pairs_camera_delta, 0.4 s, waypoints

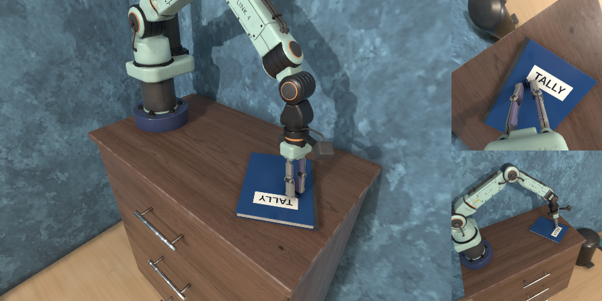R 140 73 537, 10 90 43, -85 31 -44, 14. Camera 397, -1 -83 -56

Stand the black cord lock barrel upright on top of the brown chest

position x=+0 y=+3 z=+2 rotation rx=+0.0 ry=+0.0 rz=-0.1 grip=-5
